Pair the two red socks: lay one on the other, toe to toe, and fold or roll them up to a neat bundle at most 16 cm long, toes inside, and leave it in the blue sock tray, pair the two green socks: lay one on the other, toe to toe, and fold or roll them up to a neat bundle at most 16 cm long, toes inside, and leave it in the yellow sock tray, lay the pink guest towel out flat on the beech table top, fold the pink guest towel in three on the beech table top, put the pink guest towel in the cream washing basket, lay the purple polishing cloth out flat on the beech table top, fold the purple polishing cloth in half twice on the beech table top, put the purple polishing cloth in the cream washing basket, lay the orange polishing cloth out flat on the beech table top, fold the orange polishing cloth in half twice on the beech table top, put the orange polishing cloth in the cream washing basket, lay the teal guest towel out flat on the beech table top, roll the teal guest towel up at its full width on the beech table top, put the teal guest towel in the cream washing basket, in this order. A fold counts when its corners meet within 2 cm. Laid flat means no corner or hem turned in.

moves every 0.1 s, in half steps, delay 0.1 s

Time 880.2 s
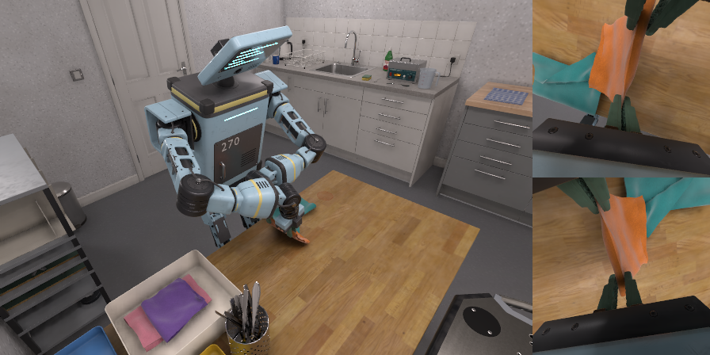C532 R517695454508597521570479568014e445618416 L497697474518598511432521429003e544638519

hold
hold
hold
hold
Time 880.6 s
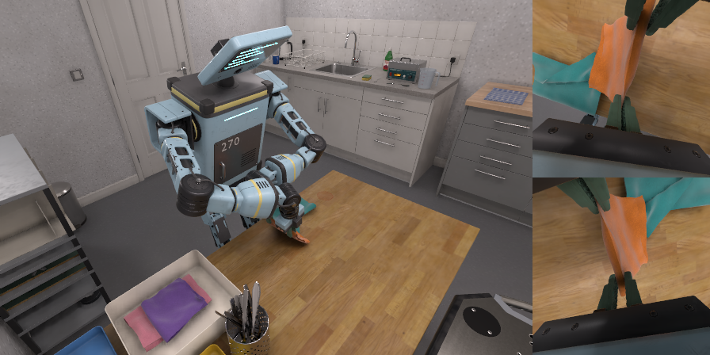C532 R517695454508597521570479568014e445618416 L497697474518598511432521429003e544638519

hold
hold
hold
hold
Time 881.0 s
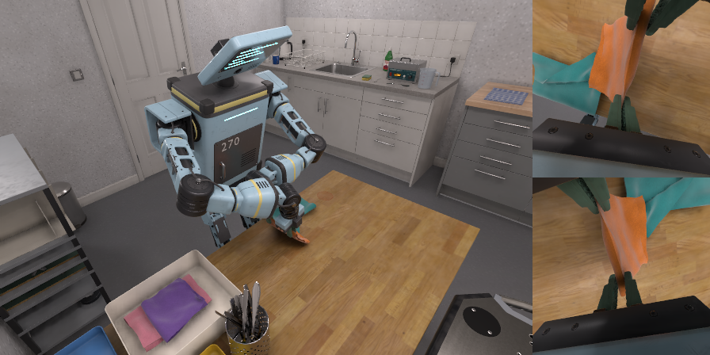C532 R517695454508597521570479568014e445618416 L497697474518598511432521429003e544638519

hold
hold
hold
hold
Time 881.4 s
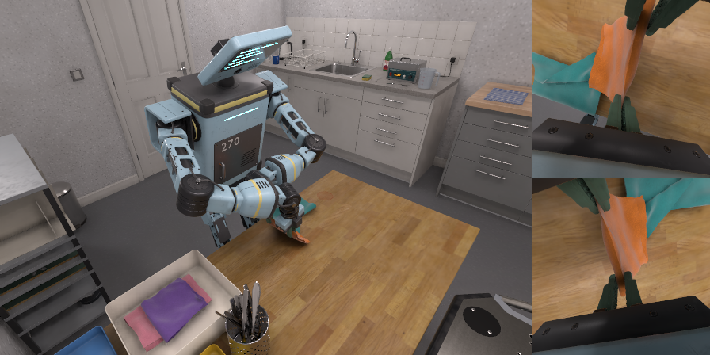C532 R517695454508597521570479568014e445618416 L497697474518598511432521429003e544638519

hold
hold
hold
R500490496 L499490495e500488493
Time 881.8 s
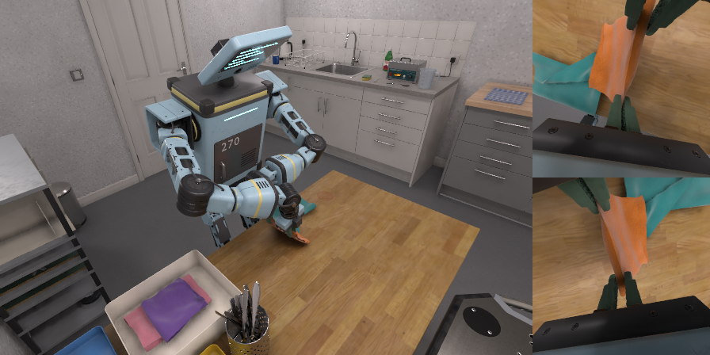C532 R517695454508597521570479568014e445618416 L497697474518598511432521429003e544638519

R502480489 L500480488
R502472485 L499474486e502470485
R500470484 L501472487e504462481
R503466483 L503466483
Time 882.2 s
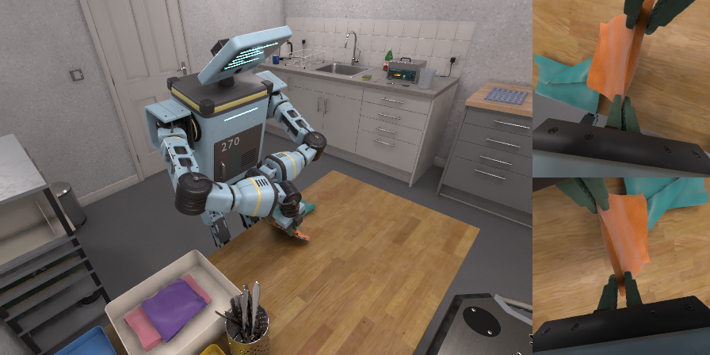C532 R518691451508597521570479568014e444616415 L497693472518598511432521429003e544635517

R506462482 L504462481
R508458479 L505458480e500460484
R509456477 L506458478e502446480
R510454475 L507456476
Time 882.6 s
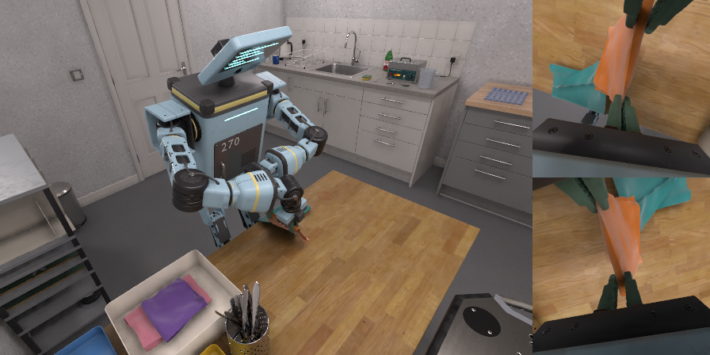C532 R519684448508597521570479568014e443612414 L498685468518598511432521429003e544627514

R509454473e498472496 L510456475
R510452471 L512452475
R512452472500500500505 L513450473e497454489
R513454473 L513452473e498444487
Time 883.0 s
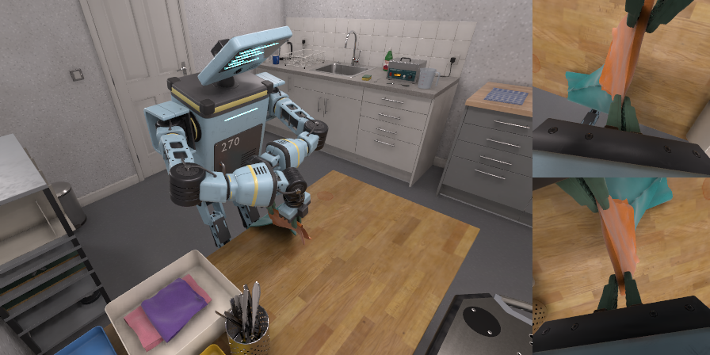C532 R521672441508597521570479568013e442606413 L500674462518598512432521429003e544619511

R515454474 L514452471
R515456474 L516456472
R515454474 L516454472
R516456477 L515456474e492456493
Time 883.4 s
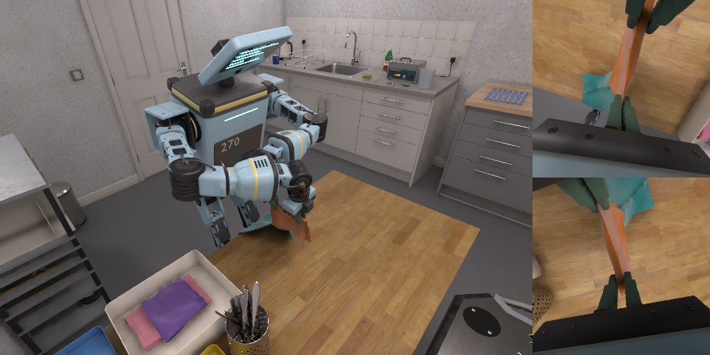C532 R524663436508597521570479568013e443602413 L503664456518598512432521429003e543610509

R516460477 L516458477e494446494
R517460478 L515460478
R516464479 L514464480
R514466483 L513466482
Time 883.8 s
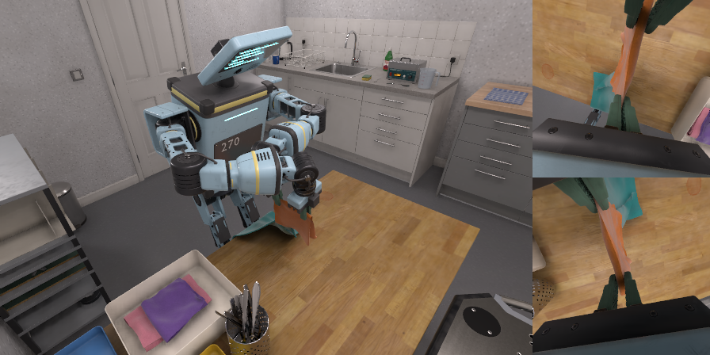C532 R527654431508597521570479568013e446599414 L506655451518598512432521429003e542601507

R512470484e510480506 L512470484
R512474486 L510474487
R510478490 L509478489
R506488494 L506488494
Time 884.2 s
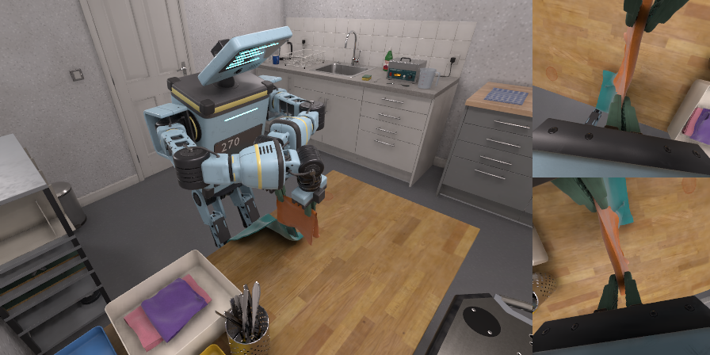C532 R530648428508597521570479568013e448595416 L509649448518598511432521429003e540598506

hold
L500500500
hold
hold
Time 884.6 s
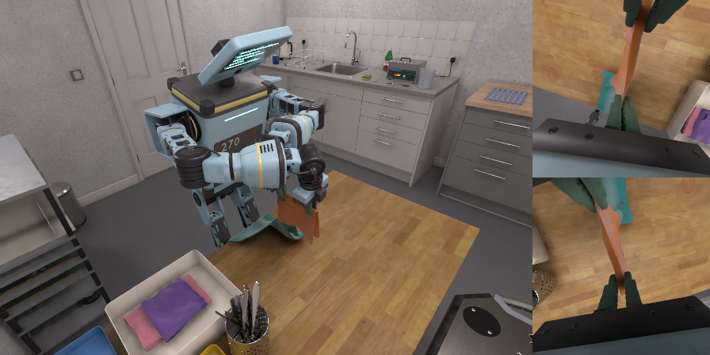C532 R530647427508597521570479568013e449594416 L509648447518598511432521429003e540597506

hold
hold
hold
hold
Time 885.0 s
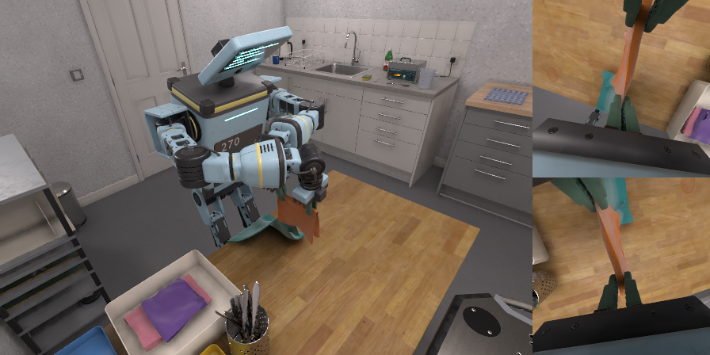C532 R530647427508597521570479568013e449594416 L509648447518598511432521429003e540597506

hold
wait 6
R502500501 L502500501 B500499500
R505500503 L505500503 B500497500
R506500506 L506500506 B500496500
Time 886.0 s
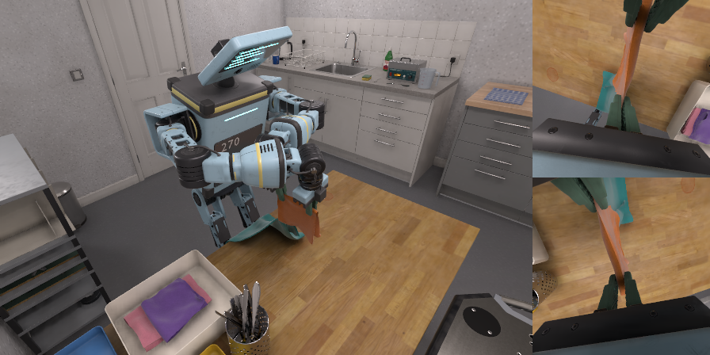C532 R531647427508597521570479568013e449594416 L509648447518598511432521429003e540597506

R508500507 L506500506 B500495500
R508500509 L508500509 B500494500
R510500510 L512500511 B500493500
R512500511 L512500511 B500491500
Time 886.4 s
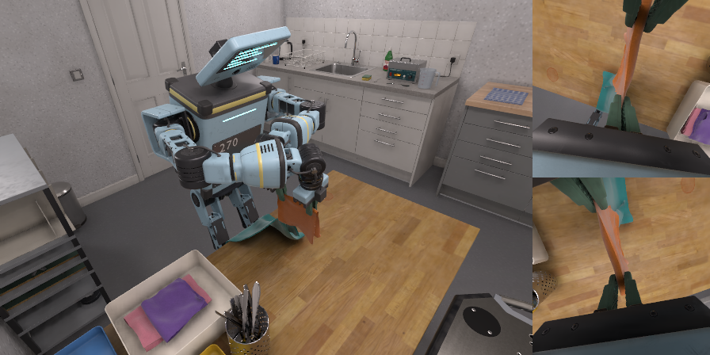C532 R531647427508597521570479568013e449595415 L510648447518598511432521429003e541597506

R514500512 L514500512 B500490500
R514500515 L514500515 B499489500
R516500516 L516500516 B499489500
R520498518 L517500519e522492515 B500487500
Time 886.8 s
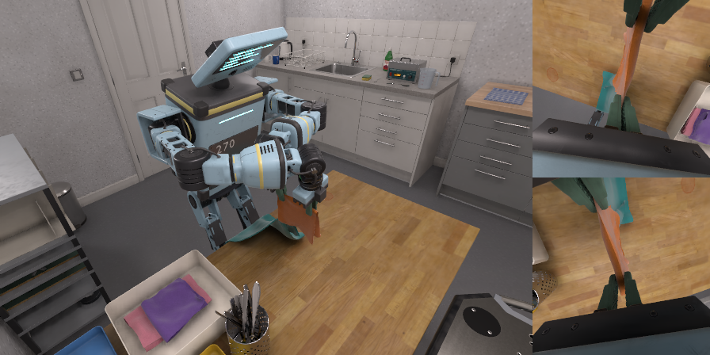C532 R530647427508597521570479568013e449595414 L509648447518598511432521429003e541597505

R520500518 L520498518 B500486500
R520500518 L522500517 B500486500
R520500521 L521500519 B500485500
R522500522e522494517 L521498524 B500485500
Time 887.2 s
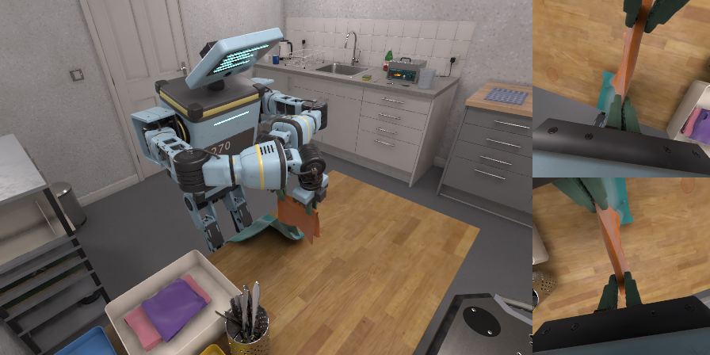C532 R530647427508597521570479568013e449595413 L509648447518598511432521429003e542596505

R524500523 L524498523 B500484500
R524498523 L522500522 B500484500
R524502523 L524504523 B500483500
R524500523 L524500523 B500483500
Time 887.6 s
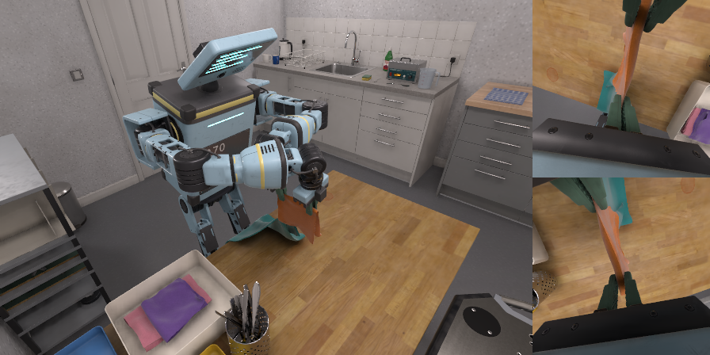C532 R531647427508597521570479568013e449594412 L509648447518598511432521429003e543596505

R524500523 L524498523 B500483500
R523500525 L523500525 B499483500
R524500523 L524500526 B499483500
R524500523 L524500526 B500483500
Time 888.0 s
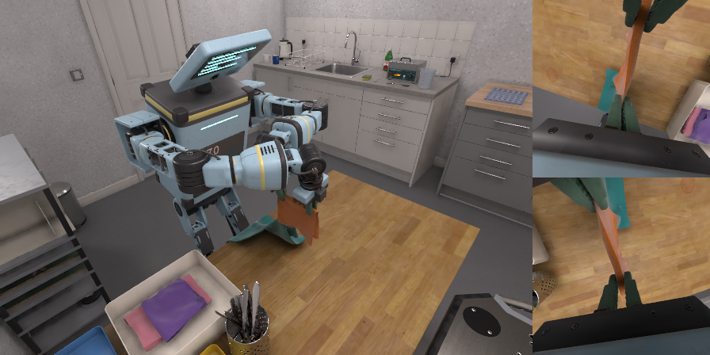C532 R530647427508597521570479568013e449595411 L509648447518598511432521429003e543597505

R524500523 L524500523 B500483500
R525500521 L525500521 B500483500
R522500522e521494524 L522500522 B500484500
R522498522 L520498521 B500485500
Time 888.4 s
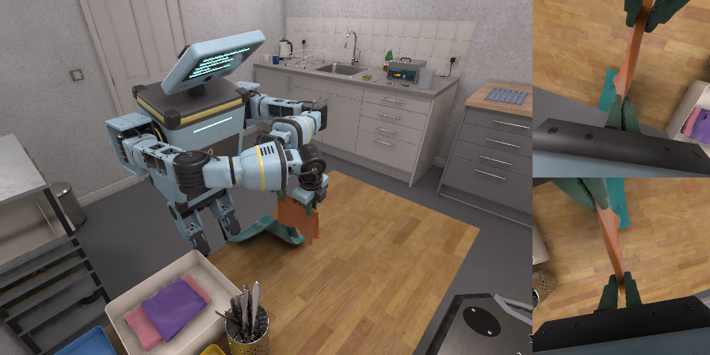C532 R530647427508597521570479568013e449596411 L509648447518598511432521429003e542597505

R522498522 L522500522 B500485500
R520500521 L520500521 B500486500
R518502517 L518500517 B500487500
R516500516 L516500516 B500488500
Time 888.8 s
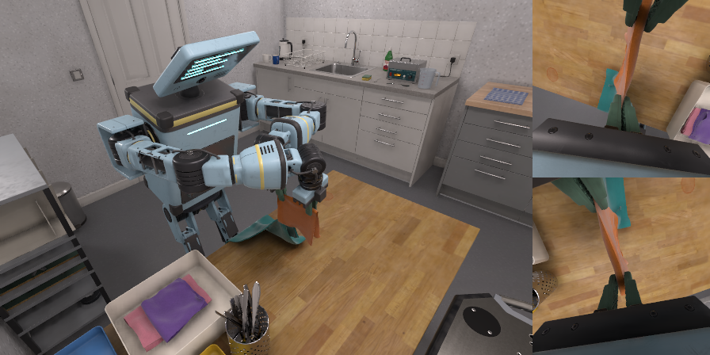C532 R530647427508597521570479568013e449595411 L509648447518598511432521429003e541597505

R516500516 L516500516 B500489500
R517500514 L517500514 B499490500
R514500512 L514500512 B499491500
R511500513 L511500513 B500492500
